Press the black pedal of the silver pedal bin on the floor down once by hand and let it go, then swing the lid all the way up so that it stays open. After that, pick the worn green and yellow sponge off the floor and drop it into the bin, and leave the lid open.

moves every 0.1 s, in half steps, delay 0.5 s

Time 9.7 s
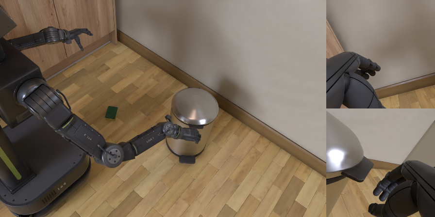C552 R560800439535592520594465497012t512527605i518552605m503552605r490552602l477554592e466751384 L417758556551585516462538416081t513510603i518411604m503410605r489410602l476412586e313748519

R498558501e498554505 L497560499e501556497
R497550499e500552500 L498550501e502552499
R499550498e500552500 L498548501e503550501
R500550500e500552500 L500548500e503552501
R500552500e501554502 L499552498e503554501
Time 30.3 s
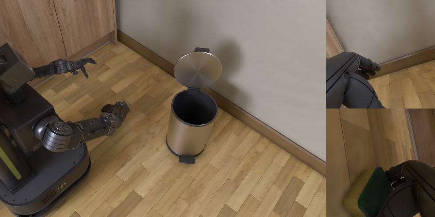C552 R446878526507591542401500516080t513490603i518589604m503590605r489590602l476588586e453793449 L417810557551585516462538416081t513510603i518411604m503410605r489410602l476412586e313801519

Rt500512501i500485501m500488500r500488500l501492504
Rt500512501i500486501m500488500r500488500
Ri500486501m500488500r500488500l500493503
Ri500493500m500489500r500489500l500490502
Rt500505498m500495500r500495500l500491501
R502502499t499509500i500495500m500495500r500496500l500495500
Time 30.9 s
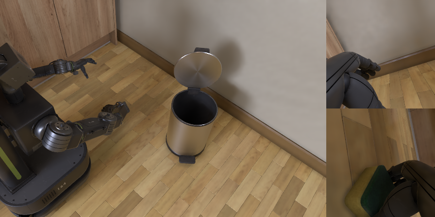C552 R446878526507591542401500516079t513493604i518583605m503584605r489584602l477584588e452794450 L417810557551585516462538416081t513510603i518411604m503410605r489410602l476412586e313801519

Rt499506500i501494501l500499500
Rt499505500
hold
Rt499505500i501496500
R502500499
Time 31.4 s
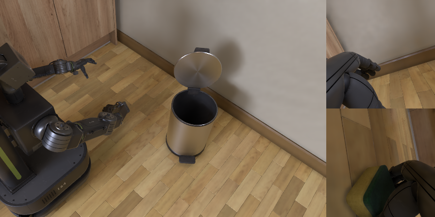C552 R446878526507591542401500516058t513502604i517575605m503572606r489571602l477570592e452794450 L417810557551585516462538416081t513510603i518411604m503410605r489410602l476412586e313801519

R504492498t499506500
R504480500i500495500r501500500
R507458501500500500500t500501500i500495500
R510438502t500509500m501497499r500499500l500497500
R518418500499502503500t501526496i500488499m501492498r500497500
R524404499500504504500t503542489i500480497m501488497r500495499l500497500
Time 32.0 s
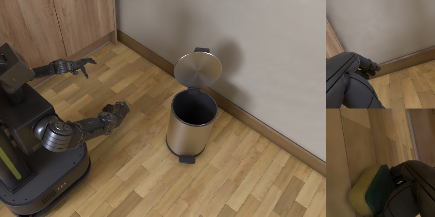C552 R446878526507591542401500516054t513505604i517574605m503570606r489570602l477570592e452794450 L417810557551585516462538416081t513510603i518411604m503410605r489410602l476412586e313801519

R537394498498506505500t503541486i499478496m500486497r500495499l500496500
R548388494497508504500t502527491i499484497m500488498l500492500
R562386490499510503500t500512496i500490498m500490499r500497500l500490500
R571386486498514501500t499502501i500495500m500493500l500490500
R578388482498516501500t498500501i500497500l500492500
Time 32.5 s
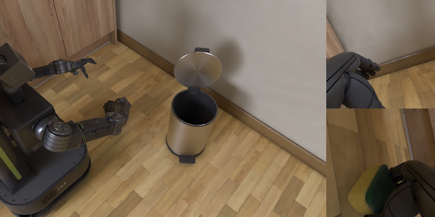C552 R449865527507591541401500517033t514519604i518565605m504566605r489569602l477568592e466785445 L417810557551585516462538416081t513510603i518411604m503410605r489410602l476412586e313801519

R584390480498518501500t498500501m500496500l501494500
R589394477498520501500t498502500i500498500l501495500
R592398474498520501500t498503499
R593400471499520498500t498504499i501499500m500497499
R594402468499520498500
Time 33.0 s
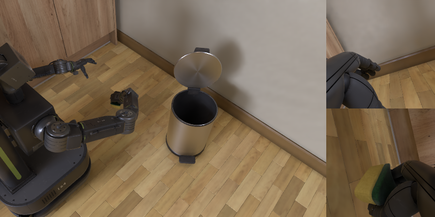C552 R460843525509591540403499524020t515526603i517558604m503558605r489565602l476560592e477772439 L417810557551585516462538416081t513510603i518411604m503410605r489410602l476412586e313801519

R595404467499522498500t499506499
R596406465500524500500i500498500
R598408464500524500500t499506500
R599410461502524499500
R599414457501524497500m500497500
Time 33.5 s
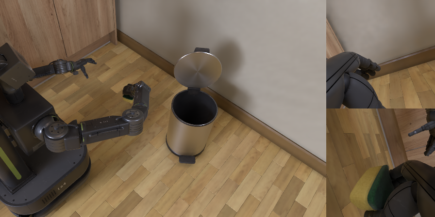C552 R480820519515592537408499539031t514515605i517560605m503559606r489565602l476556592e487758428 L417810557551585516462538416081t513510603i518411604m503410605r489410602l476412586e313801519

R600416454501524497500
R601418451501526497500
R603420451502526499500
R604426448504528498500i500498500
R605432445504528498500
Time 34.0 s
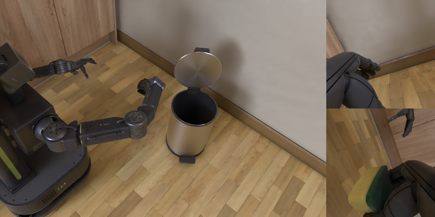C552 R502800511522591534416500554035t514512605i518561605m503559606r489565602l476556592e491747418 L417810557551585516462538416081t513510603i518411604m503410605r489410602l476412586e313801519

R607440442503530496500
R608448439503532496500
R611466436503534496500
R609484436503534496500
R601510443503532496500
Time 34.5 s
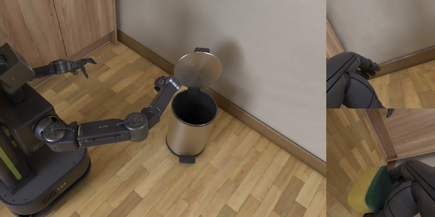C552 R527782499530591530430499571036t514512605i518562606m503560606r489565602l476556592e492740409 L417810557551585516462538416081t513510603i518411604m503410605r489410602l476412586e313801519

R588532451502530495500
R568556465500526496500
R550568478498520496500
R534572488499514498500
R522568494499510498500
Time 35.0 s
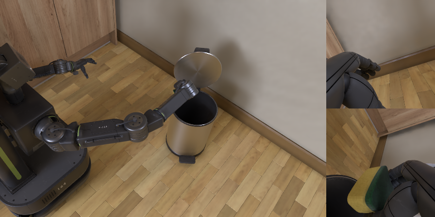C552 R550775485537589524449498586036t514512605i518562606m503560606r489565602l476556592e492739410 L417810557551585516462538416081t513510603i518411604m503410605r489410602l476412586e313801519

R513554498
R506536499499504498500
R503518501
hold
hold
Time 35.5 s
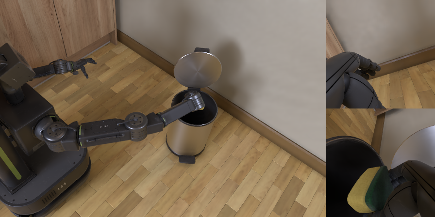C552 R561788480541589519461498592036t514512605i518562606m503560606r489565602l476556592e491745414 L417810557551585516462538416081t513510603i518411604m503410605r489410602l476412586e313801519

hold
hold
hold
hold
R497496499
